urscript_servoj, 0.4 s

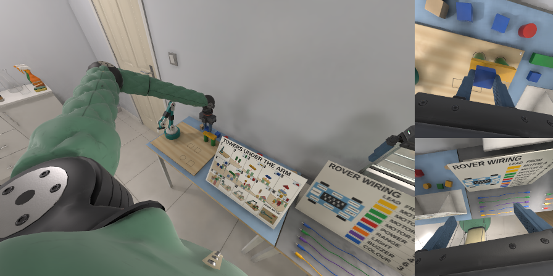R joints 74 60 -62 122 90 -106 60, 643 -301 1157, 0 0 -100, 0 -100 0, 110. L joints 93 59 -119 95 89 -64 30, 768 460 862, 0 0 -100, -10 -100 0, 34. Torso joints 748. Base. Head 33 44. Camera 132 46 1510, 60 39 -70, 55 -84 0
servoj([1.2863, 1.0557, -1.0754, 2.1312, 1.5750, -1.8504, 1.0406]) # right
rq_move(0) # right
servoj([1.6295, 1.0383, -2.0753, 1.6655, 1.5574, -1.1097, 0.5243]) # left
rq_move(177) # left
set_torso([0.748])
set_base([0.000, 0.000, 0.0000])
set_head([0.5777, 0.7670])

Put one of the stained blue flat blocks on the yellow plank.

servoj([1.2788, 1.0573, -1.0792, 2.1328, 1.5671, -1.8430, 1.0389]) # right
servoj([1.6119, 1.0341, -2.0815, 1.6645, 1.5378, -1.0865, 0.5276]) # left
rq_move(200) # left
set_torso([0.754])
set_base([0.000, 0.000, -0.0003])
